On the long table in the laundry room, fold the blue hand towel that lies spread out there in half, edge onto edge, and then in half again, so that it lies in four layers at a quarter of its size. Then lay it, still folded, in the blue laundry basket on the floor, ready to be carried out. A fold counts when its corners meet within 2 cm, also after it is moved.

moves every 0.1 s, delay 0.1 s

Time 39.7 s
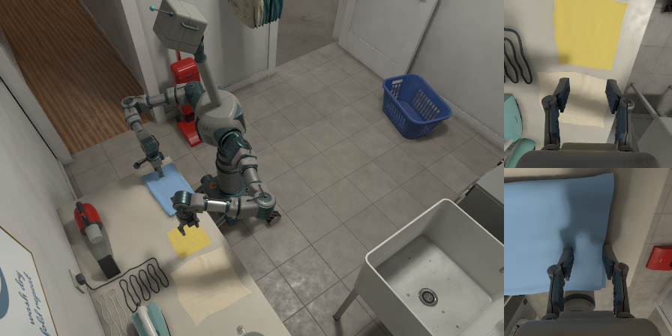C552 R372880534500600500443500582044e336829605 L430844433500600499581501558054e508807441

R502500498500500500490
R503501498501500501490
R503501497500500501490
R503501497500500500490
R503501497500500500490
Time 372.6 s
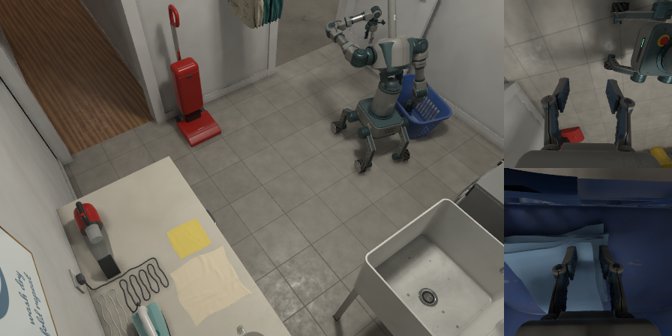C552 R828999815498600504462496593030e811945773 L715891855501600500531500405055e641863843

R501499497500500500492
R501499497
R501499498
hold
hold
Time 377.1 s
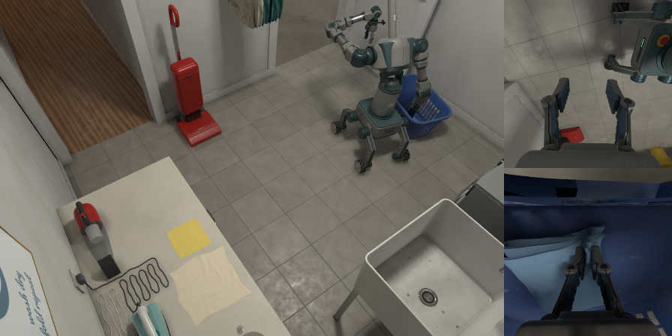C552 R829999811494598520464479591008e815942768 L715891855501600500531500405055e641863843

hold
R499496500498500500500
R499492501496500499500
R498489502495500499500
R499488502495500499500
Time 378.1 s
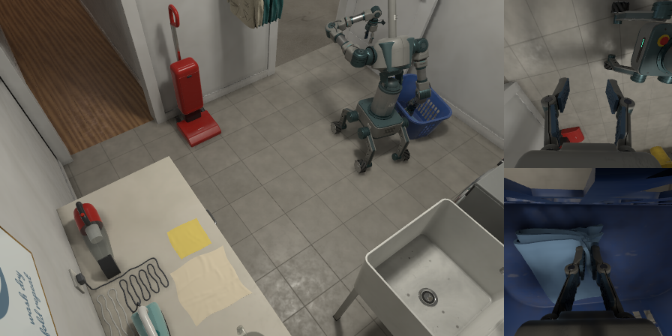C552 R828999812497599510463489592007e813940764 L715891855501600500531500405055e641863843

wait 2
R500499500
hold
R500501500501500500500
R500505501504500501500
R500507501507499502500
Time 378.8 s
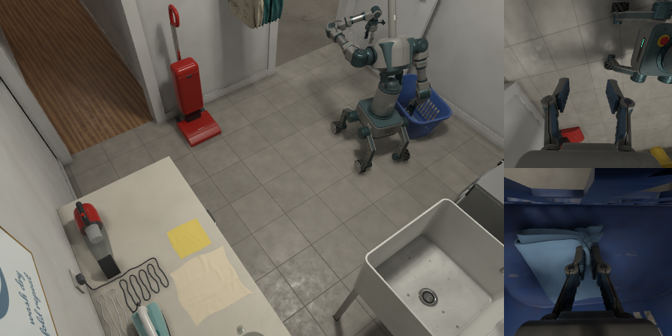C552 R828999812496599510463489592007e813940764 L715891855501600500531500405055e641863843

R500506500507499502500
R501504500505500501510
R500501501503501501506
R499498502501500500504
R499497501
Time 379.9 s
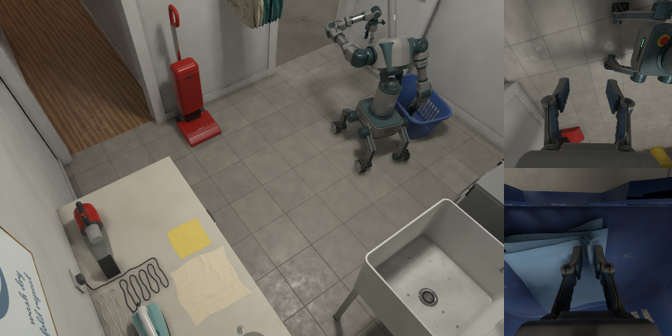C552 R828999813494598519463480591016e815941766 L715891856501600500531500405055e641863843

R502499497500500500492
R501499498
hold
hold
hold
R499494501496500499500
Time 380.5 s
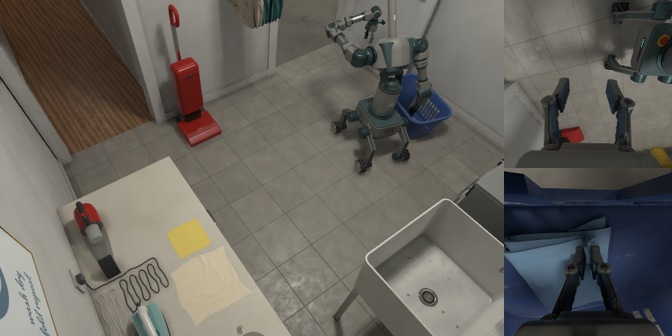C552 R828999812494598520463479591008e815940766 L715891856501600500531500405055e641863843

R497490502491500498500
R497488503489500497500
R497489504489500496500
R496492504490500496500
R497494504491500497500
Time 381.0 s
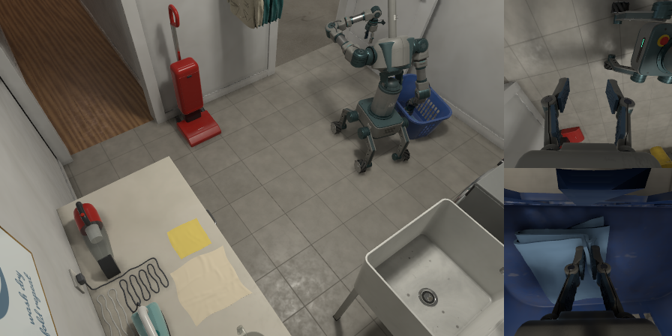C552 R827999813498600505463494593008e812941765 L715891856501600500531500405055e641863843

hold
R499498501498500499500
hold
hold
R500498500
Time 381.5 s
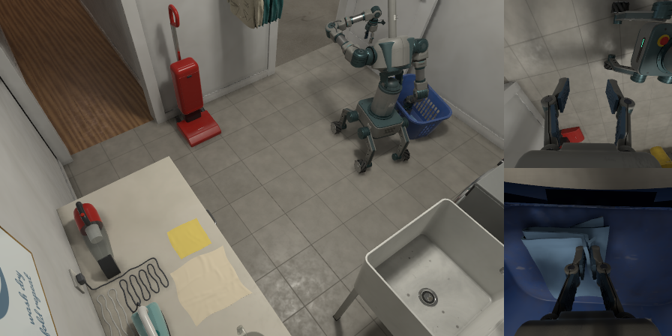C552 R826999814501600497463503593008e810943767 L715891856501600500531500405055e641863843

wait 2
R497500499501500500500
R495501499503500501500
R494504498505500502500
R495507498506500502500
R497509499508500502500
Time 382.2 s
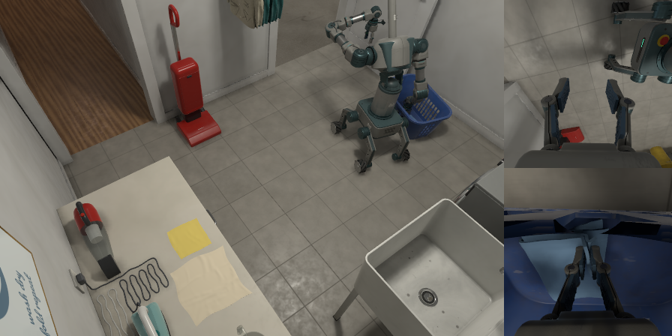C552 R825999814499600501463499593008e810942766 L715891856501600500531500405055e641863843

R500508499508500502500
hold
R501500500502500501495
R500498501
hold
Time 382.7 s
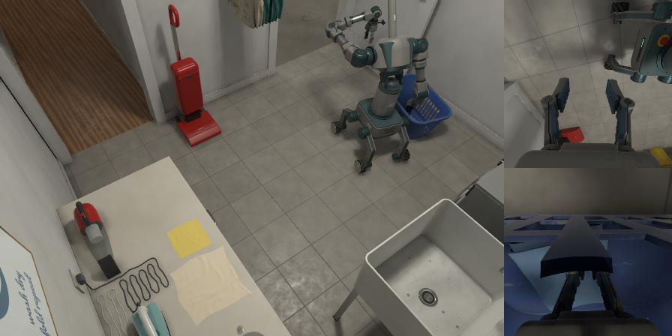C552 R824999813496599510463489592007e810942766 L715891856501600500531500405055e641863843

hold
hold
R499502499503500500500
R499505499505500501500
R500505499506500502500
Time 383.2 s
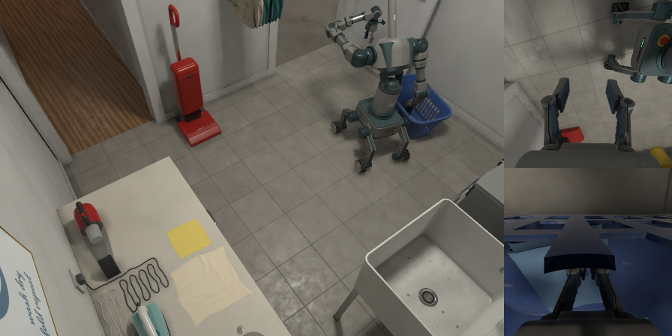C552 R824999813496599512463488592005e811942766 L715891856501600500531500405055e641863843

R501503500507500502513
R499500502
R499498504502500500522
R497498507
R497498508500500500520
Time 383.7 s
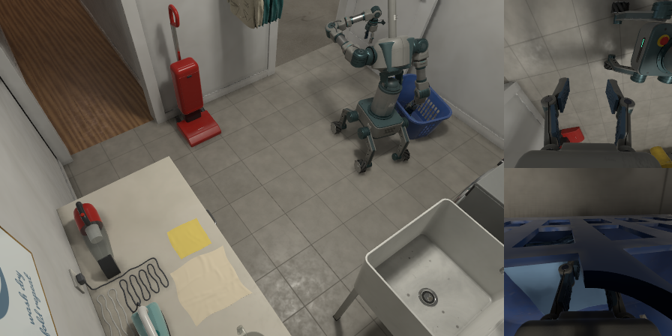C552 R824999814494598520463480591026e813942767 L715891855501600500531500405055e641863843

R497498508
R497499507500500500518
R497499507
R497499506
R498499504
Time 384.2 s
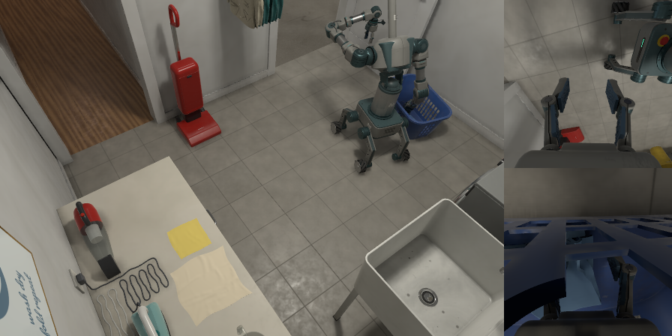C552 R822999818494598519463480591058e811943769 L715891856501600500531500405055e641863843

R499498502
R500495500
R500491500
R499486500
R500481500500500500500
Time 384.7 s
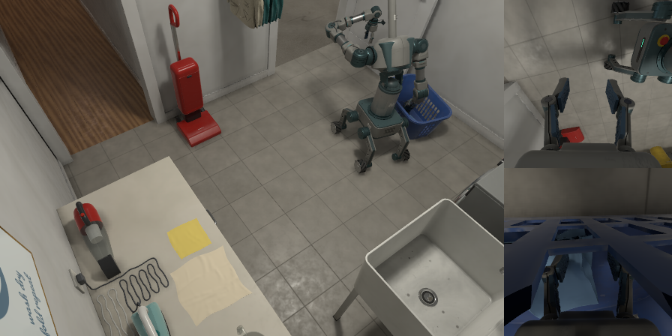C552 R822999819494598519463480591058e811943768 L715891856501600500531500405055e641863843

R504478499495500499500
R509477498490500497500
R514476499489500496500
R517476500490500496500
R517479502492500497500
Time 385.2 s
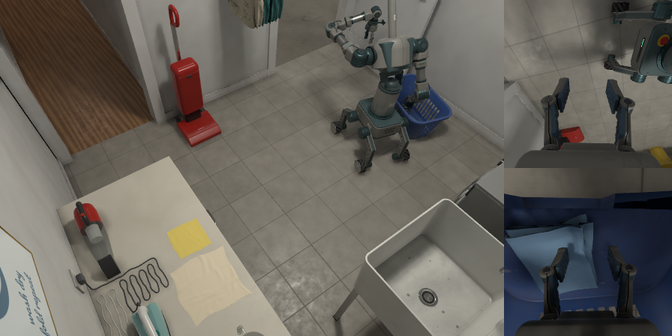C552 R825999819498600508463491592058e810940761 L715891856501600500531500405055e641863843

R514484504495500499500
R509490503
R503495501499500500500
hold
hold
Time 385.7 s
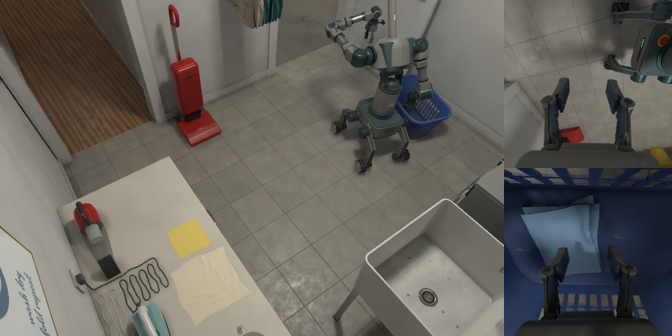C552 R831999820500600500463500593058e814939761 L715891856501600500531500405055e641863843

hold
hold
R500499500
R500500500
hold
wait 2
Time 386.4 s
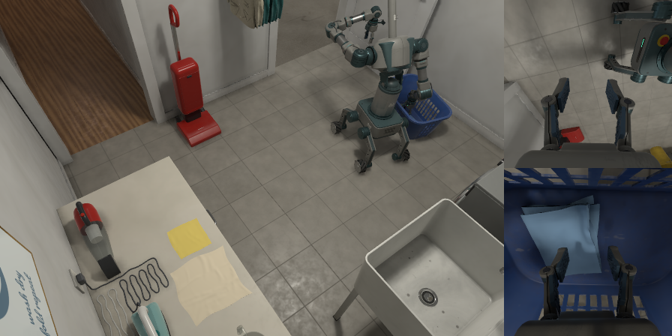C552 R831999820500600500463500593058e814939762 L715891856501600500531500405055e641863843

R499499499499493500460
R498500499499486500500
R497501499498483501500
R498501499498482501500
R498501499498482501500
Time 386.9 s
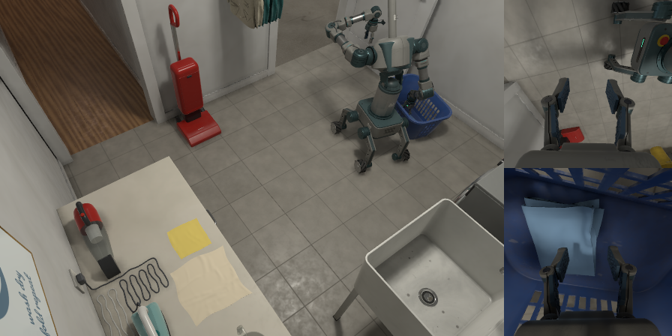C552 R830999820500600497445502584058e817938763 L715891856501600500531500405055e641863843

R498501498498482501500
R498501498498482501500
R497501499498482501483
R497501499499482501500
R498501499499482501516
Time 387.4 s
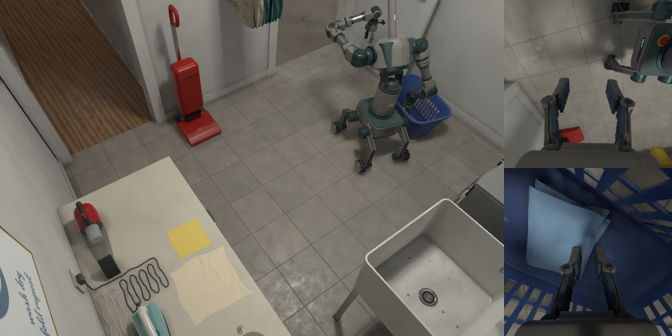C552 R828999819500600494420504560024e824937766 L715891856501600500531500405055e641863843

R498501498498482501500
R498501500498482501506
R498501499498482501500
R498501500498482501505
R498501500498482501500
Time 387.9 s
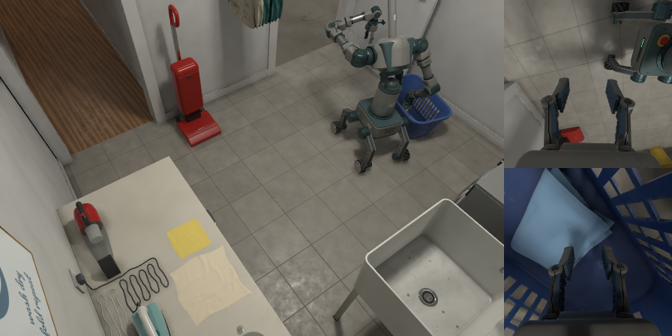C552 R827999818501600490405504530043e829936770 L715891856501600500531500405055e641863843

R498501500498482501506
R498501499498482501500
R497501499498483501505
R498501499498483501500
R498501499499485501500
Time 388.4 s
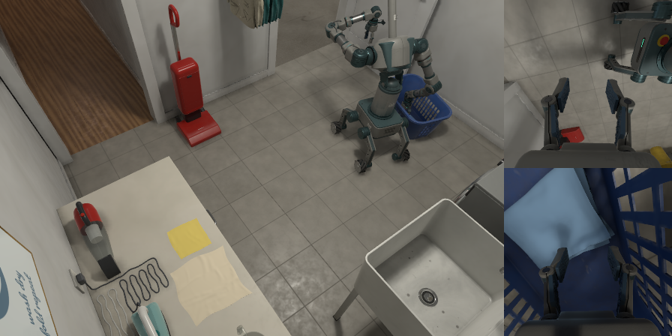C552 R826999818503599487400503497058e833935775 L715891856501600500531500405055e641863843

R499500499500491500500
hold
hold
R499499499500507499497
R498499499500514498500
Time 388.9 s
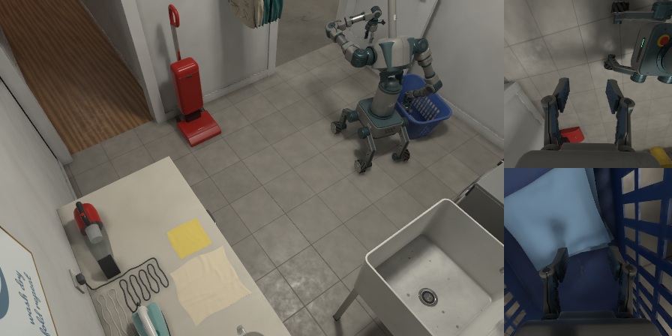C552 R826999818505599487401503487058e834935777 L715891856501600500531500405055e641863843

R497500499500517497500
R497500499501518497496e484508494
R498501499501518497500
R497501498500518497500
R497500499500518497500
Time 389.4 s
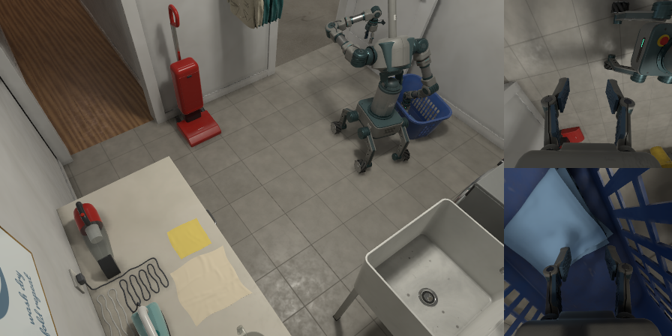C552 R825999818505599486402507519051e828938774 L715891855501600500531500405055e641863843

R497500499501518497496
R498500499501518496500
R498500498500518496500
R497500499500518497500
R497501499501517497496e492504500
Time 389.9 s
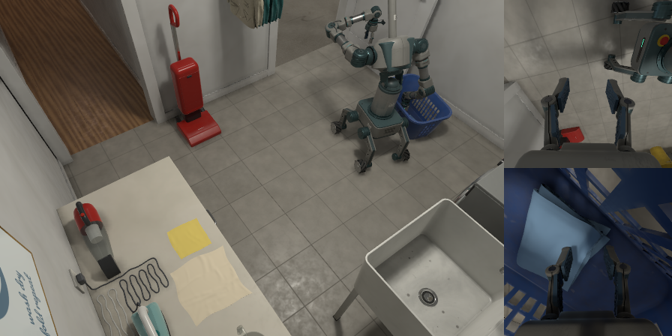C552 R823999817505599484415513551047e821940772 L715891856501600500531500405055e641863843

R498501499501517497500e498502502
R498500498500518497500e501501503
R498500498500518497500e502501504
R497501498501518497495e501500504
R497501499501518497500e501500504
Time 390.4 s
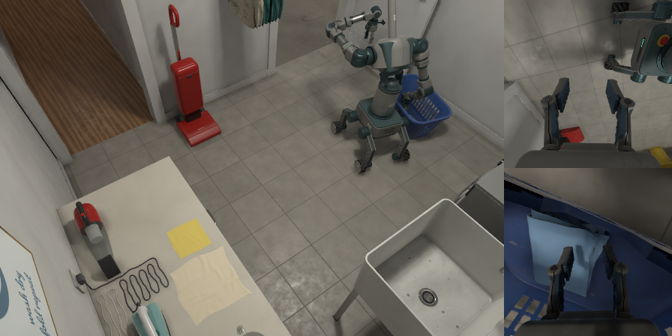C552 R822999816505598484437516576041e820941772 L715891855501600500531500405055e641864843

R498500499501517497500e501501504
R498500499500516497500
R498501499500515498500e498502503
R498508499500509499500e502503510
R500515499500503499500e500506516
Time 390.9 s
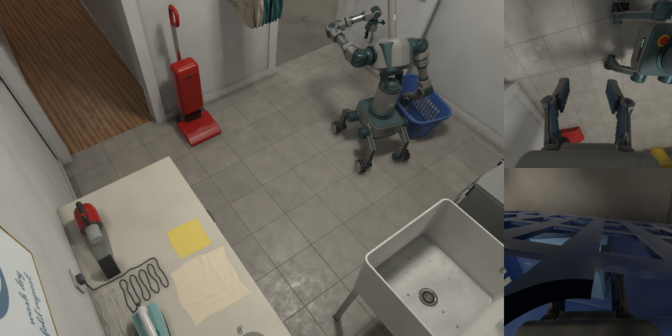C552 R821999815505598483463518591038e820942773 L715891855501600500531500405055e641863843

R500517500
R499514500e497506516
R499509500e501503514
R501505500501500500489e503501510
R501501499502500501500
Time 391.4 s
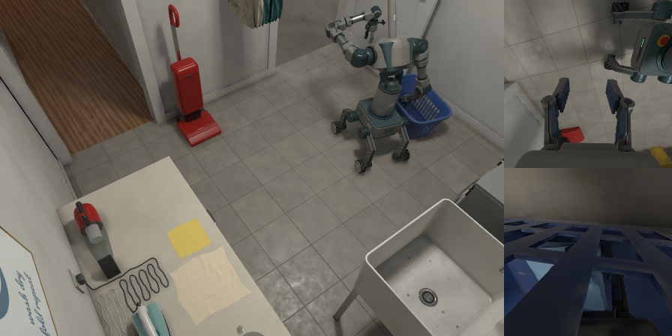C552 R821999815505598483463518591038e819944781 L715891856501600500531500405055e641863843

R502499498504500501479
R501498497506500502500
R500498497507500502491
R501499497507500502492
R502499497506500502495
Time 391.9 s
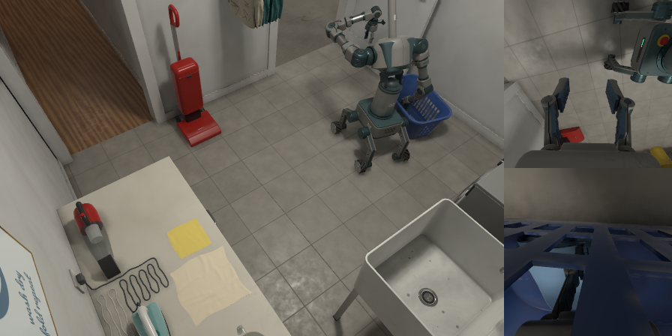C552 R821999814502600492463509593009e821943778 L715891855501600500531500405055e641863843

R502499497504500501500
hold
hold
R500498500
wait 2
R500495499505500502500
R501492498510500503500
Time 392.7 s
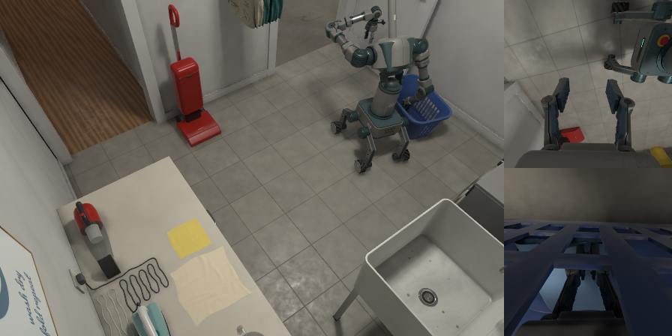C552 R822999814501600496463504593006e821942776 L715891856501600500531500405055e641863843

R501490497513500504500
R500489498514500504500
R501490498513500504500
R501492498512500504508
R500494500
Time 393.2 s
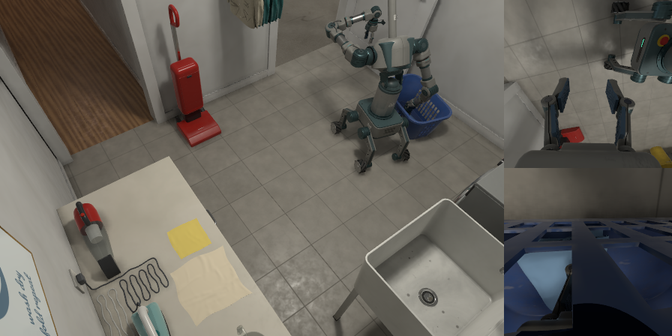C552 R822999813495598517463483591006e825936767 L715891855501600500531500405055e641863843

R499496502503500501512
R498497504
R498498503
hold
hold
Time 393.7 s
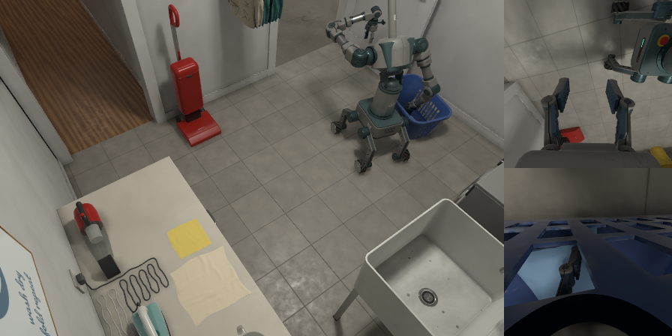C552 R822999814492597523464476590020e827935766 L715891856501600500531500405055e641863843

hold
R499498503500500499514
R498498506500500499528
R497497508
R497496508500500500527
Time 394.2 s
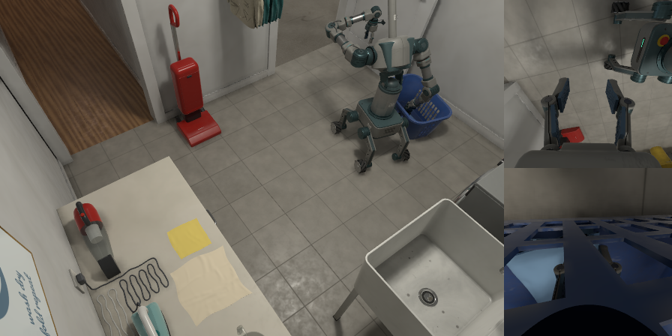C552 R821999815493597523463476590039e826936766 L715891855501600500531500405055e641863843

R497494507
R497492506499500500503
R500488503494500498500
R504484502489500496503
R505483501487500496500e504499502
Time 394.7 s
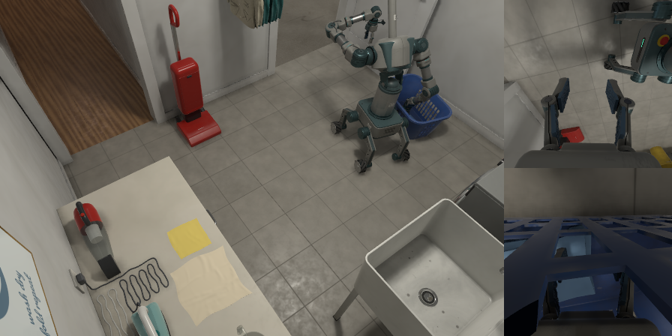C552 R820999818495598517463482591063e825936765 L715891856501600500531500405055e641863843

R504485500488500496500
R503491500493500498500
hold
hold
hold
